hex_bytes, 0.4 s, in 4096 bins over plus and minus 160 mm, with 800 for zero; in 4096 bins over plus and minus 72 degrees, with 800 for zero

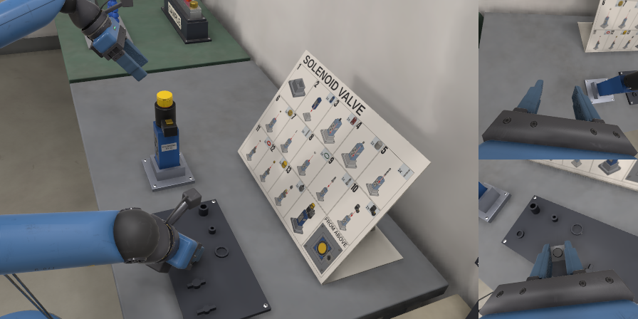R -48 675 553, 31 78 55, 86 1 -50, 27. L -203 533 986, 64 76 8, 12 0 -99, 58. Base. Camera 709, 4 63 77, 100 -7 0

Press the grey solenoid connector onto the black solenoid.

8557F27A98098007F6FFF800800800800800800622800800800
